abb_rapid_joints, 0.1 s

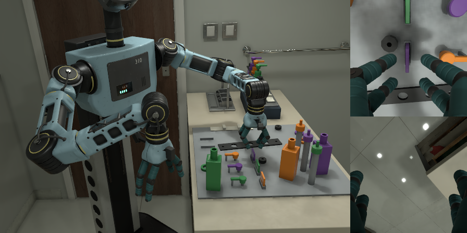R joints 55 45 -44 105 70 -114 -44, 470 -232 187, 0 0 -100, 0 100 0, 112, tips 19 -66 131, 19 66 131, -19 66 131, -19 -66 131. L joints 53 50 -57 96 68 -95 79, 491 264 85, 0 0 -100, -76 -65 0, 30, tips 19 23 131, 19 -23 131, -19 -23 131, -19 23 131. Torso joints 727. Base. Camera 987 -733 720, -61 67 -43, 76 65 -4
T_ROB_R: MoveAbsJ [55.4,44.9,-43.9,105.0,70.3,-114.0,-44.0], vmax, fine, tool0;
T_ROB_R: g_MoveTo 111.7;
T_ROB_R: Set_thumb [18.6,-65.9,131.2];
T_ROB_R: Set_index [18.6,65.7,131.2];
T_ROB_R: Set_middle [-18.6,65.7,131.2];
T_ROB_R: Set_ring [-18.6,-65.7,131.2];
T_ROB_L: MoveAbsJ [53.0,50.2,-57.0,96.2,67.5,-95.2,78.5], vmax, fine, tool0;
T_ROB_L: g_MoveTo 29.8;
T_ROB_L: Set_thumb [18.6,23.0,131.3];
T_ROB_L: Set_index [18.6,-23.0,131.3];
T_ROB_L: Set_middle [-18.6,-23.0,131.3];
T_ROB_L: Set_ring [-18.6,23.0,131.3];
Set_torso [726.6];
Set_base [0.0,0.0,0.0];

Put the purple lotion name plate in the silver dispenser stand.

T_ROB_L: MoveAbsJ [52.9,50.2,-57.1,96.3,67.4,-95.1,78.6], vmax, fine, tool0;
T_ROB_L: g_MoveTo 30.1;
T_ROB_L: Set_thumb [18.6,23.3,130.5];
T_ROB_L: Set_index [18.6,-23.6,130.6];
T_ROB_L: Set_middle [-18.6,-23.6,130.6];
T_ROB_L: Set_ring [-18.6,23.7,130.6];
Set_base [-0.2,0.0,0.0];
